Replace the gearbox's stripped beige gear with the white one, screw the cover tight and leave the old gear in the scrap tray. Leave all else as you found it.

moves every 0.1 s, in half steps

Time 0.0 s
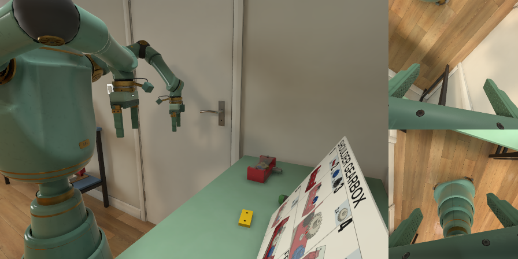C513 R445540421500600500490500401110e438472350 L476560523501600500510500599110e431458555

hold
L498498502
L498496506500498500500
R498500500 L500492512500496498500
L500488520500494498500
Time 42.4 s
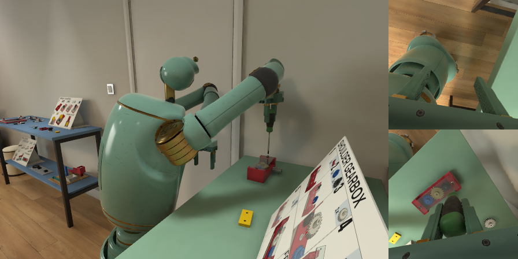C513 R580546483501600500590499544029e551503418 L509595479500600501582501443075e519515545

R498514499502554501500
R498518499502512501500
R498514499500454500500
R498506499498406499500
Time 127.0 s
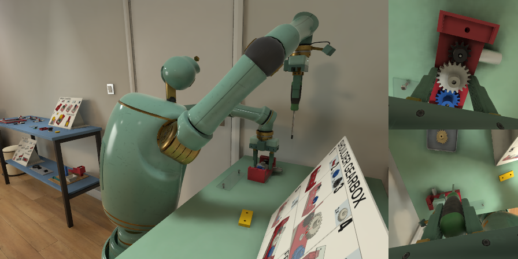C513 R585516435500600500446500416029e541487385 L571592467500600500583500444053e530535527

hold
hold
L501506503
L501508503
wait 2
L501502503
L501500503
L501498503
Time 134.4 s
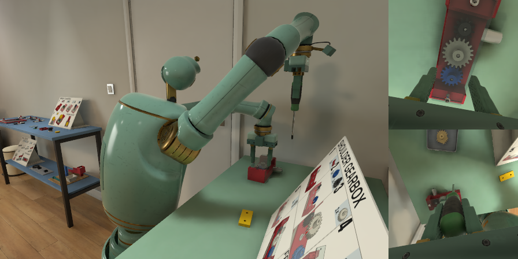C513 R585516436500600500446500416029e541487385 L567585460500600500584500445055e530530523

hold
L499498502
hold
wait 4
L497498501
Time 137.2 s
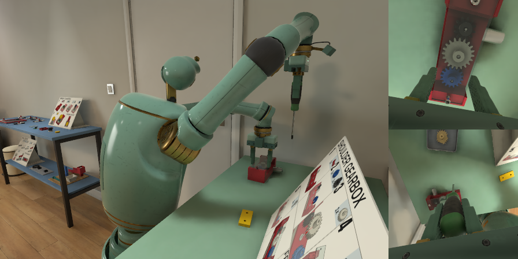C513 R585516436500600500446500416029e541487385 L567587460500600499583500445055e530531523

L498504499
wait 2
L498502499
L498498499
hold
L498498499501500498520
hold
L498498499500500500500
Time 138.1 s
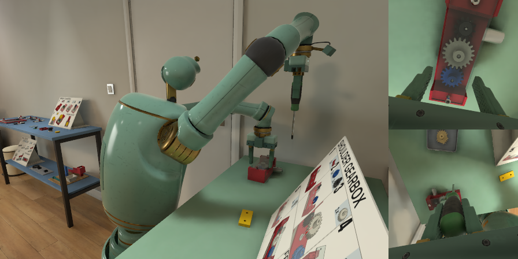C513 R585516436500600500446500416029e541487385 L566586460500600500583500445075e530531523

hold
L500494500
L499472502
R498500504 L493446501
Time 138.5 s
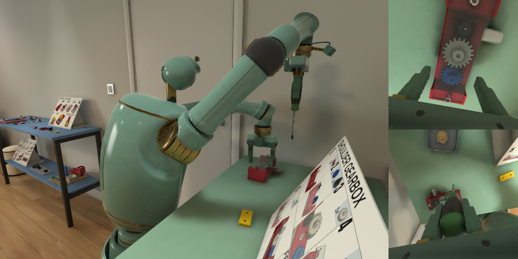C513 R585516436500600500446500416029e541487385 L567584460500600500583500445075e530529523

R495508522500504500500 L467438512
R495518545500506500500 L438444525
R493530577500510500500 L413460538
R491540598501514498500 L396472544
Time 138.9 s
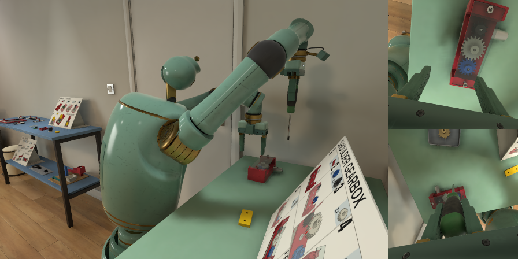C513 R585520445500600499442499418029e544489390 L555573465501600500583499445075e526520531

R491546608501516498500 L386476547
R490546610503516499500 L386478547
R491546608502514501500 L387478545
R491542602502514501500 L387478545
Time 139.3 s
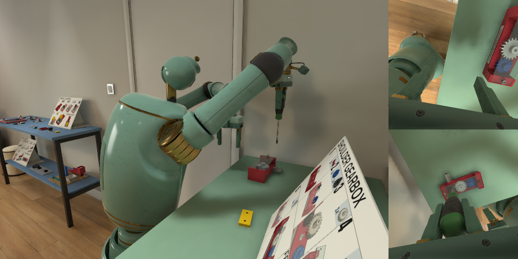C513 R583530468500600499434499425029e549494407 L532568475502600499583498445075e518512546

R492534583503512499500 L387478545
R495522556501508498500 L392480543
R496510526501504498500 L415484535
L441490523
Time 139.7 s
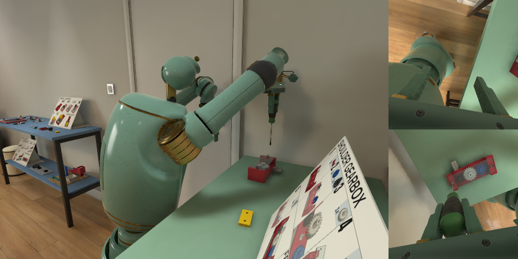C513 R582535481500600500429500430029e550498418 L511564484502600499583498445075e508505556

L469494511
hold
hold
L498500499
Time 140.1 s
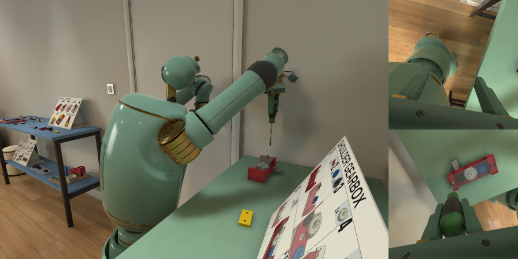C513 R582535480500600500429500430029e550498418 L508564485501600500583499444075e506504557

R498498499500494500500
R497502503498464499500
R497506507498432499500
R494514509498416499500
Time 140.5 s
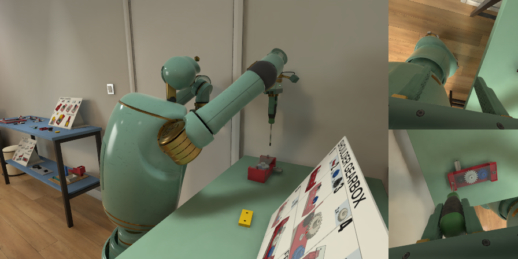C513 R582536481501600499449500414029e550498419 L508564485500600500583500444075e507504557

R493524508498412499500
R493534506500412500500
R496538505500420500500
R497526503500450500500
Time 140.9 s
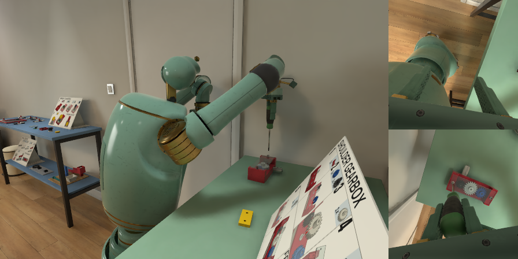C513 R581543483501600499510499400029e552500417 L508564485500600500583500444075e507504557

R497508501500480500500
hold
hold
R500508500500490500500
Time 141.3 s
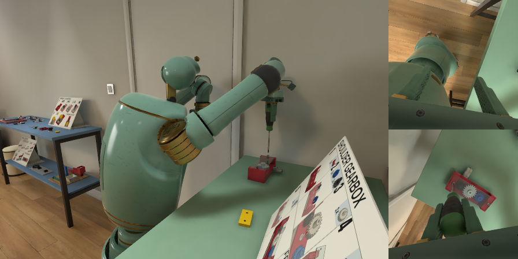C513 R581544483501600499518499402029e552501417 L508564485500600500583500444075e507504557

R500516500500478500500
R498520499500482500500
R498518499500502500500
R498510499500546500500
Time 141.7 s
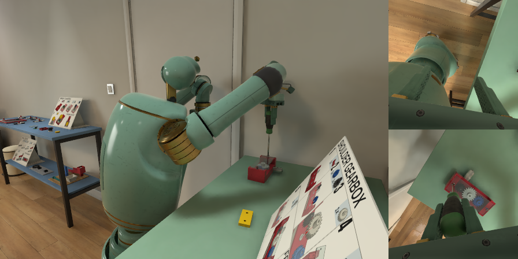C513 R581548483502600500527499404029e553502416 L507564485500600500583500444075e507504557

R498508499500588500500
R498508499500608500500
R499508497500614500500
R501508498501614503500
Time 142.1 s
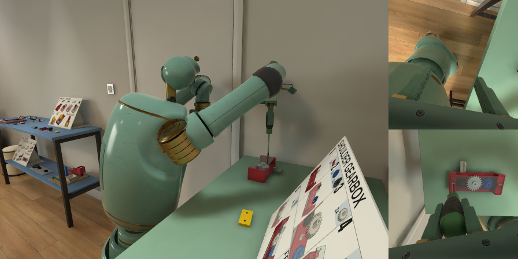C513 R581548483502600499458500409029e554503417 L507564485500600500583500444075e507504557

R501508498501614503500
R498508499500614500500
R497508501500616500500
R498508499500616500500
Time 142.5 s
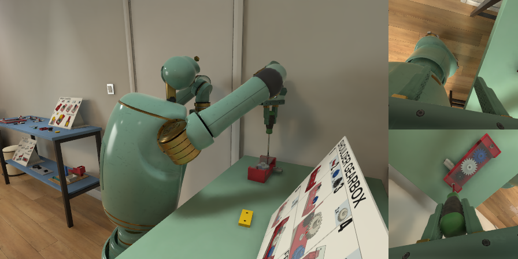C513 R581548483500600498405500470029e554503417 L507564485500600500583500444075e507504557

R498508499502614501500
R497508501502614501500
R499508502501614503500
R499508502499614502500e510518497
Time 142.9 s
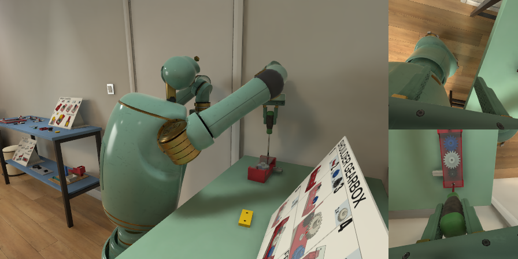C513 R580548483499600499413500550029e555504416 L507564485500600500583500444075e507504557

R499508502500614500500
R499508502502614501500
R499508502502616501500
R499508502502616501500
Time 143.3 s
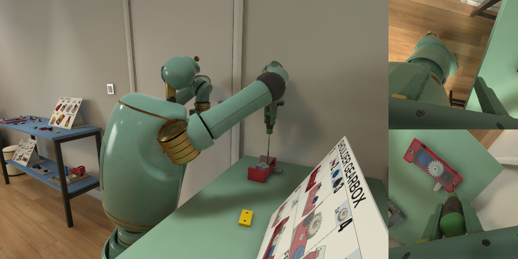C513 R580548483499600500478499598029e556506416 L507564485500600500583500444075e507504557

R501508503502614501500
R501508503502614501500
R501508503502614501500
R501508503500614500500
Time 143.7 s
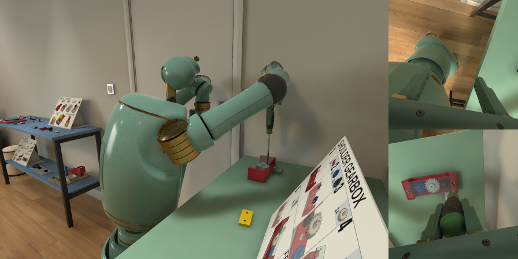C513 R580548483500600501558499582029e557508415 L507564485500600500583500444075e507504557

R501508503502614501500
R502508501502614501500
R502508501502614501500
R504508502501616503500
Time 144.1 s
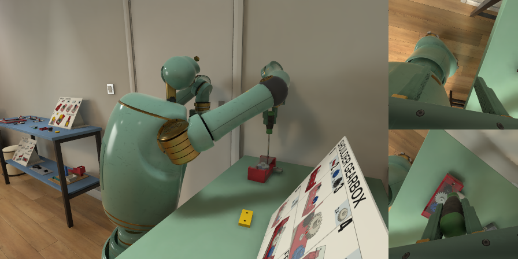C513 R580548483501600501599499513029e558509415 L507564485500600500583500444075e507504557

R504508502502616501500
R503508499500614500500
R501508498500606500500
R501508498500568500500
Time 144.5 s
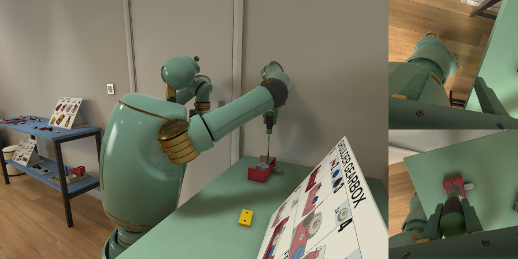C513 R581548483502600501578499437029e558511416 L507564485500600500583500444075e507504557

R500508500500526500500
hold
hold
R501496498
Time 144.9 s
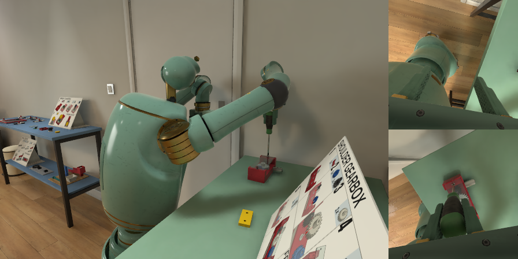C513 R581548483502600500570499429029e558511416 L507564485500600500583500444075e507504557

R501484498502494501500
R500482500500452500500
R496488500500406500500
R496494500500382500500
